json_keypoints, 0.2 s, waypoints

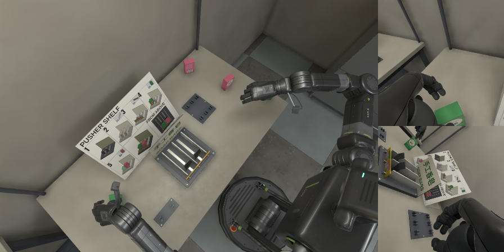R 496 -223 192, 43 5 -90, 54 79 30, 13, tips 15 33 124, 24 61 125, 6 61 125, -10 41 66, -22 39 59. L 656 479 118, 28 -19 -94, -56 -83 0, 51, tips 15 -14 124, 24 -79 126, 7 -79 125, -10 -40 66, -21 -39 60. Base. Camera 405 287 995, 24 -28 -93, -76 -65 0
{"right": {"points": [445.4, -229.3, 300.5, 487.7, -235.9, 187.2, 505.3, -210.2, 197.0], "thumb": [14.9, 33.1, 124.5], "index": [23.8, 60.8, 124.9], "middle": [5.8, 60.7, 125.4], "ring": [-10.1, 40.5, 65.6], "little": [-21.6, 39.0, 59.5]}, "left": {"points": [622.7, 502.3, 231.2, 636.5, 450.0, 118.4, 676.2, 508.4, 118.3], "thumb": [15.4, -13.8, 124.2], "index": [24.0, -79.4, 125.5], "middle": [6.6, -79.4, 124.7], "ring": [-9.8, -40.3, 65.8], "little": [-21.1, -38.9, 59.6]}, "base": [0.0, 0.0, 0.000]}

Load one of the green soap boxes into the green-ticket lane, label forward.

{"right": {"points": [445.5, -229.1, 300.2, 487.7, -235.8, 186.9, 505.4, -210.0, 196.7], "thumb": [14.5, 32.6, 124.2], "index": [23.9, 60.8, 124.9], "middle": [5.8, 60.8, 125.4], "ring": [-10.1, 40.6, 65.1], "little": [-21.4, 39.0, 59.5]}, "left": {"points": [624.2, 500.5, 200.3, 637.5, 447.9, 87.5, 677.9, 506.0, 87.4], "thumb": [15.5, -14.8, 124.4], "middle": [6.7, -79.4, 124.8], "ring": [-9.8, -40.3, 65.1], "little": [-20.9, -38.8, 59.6]}}
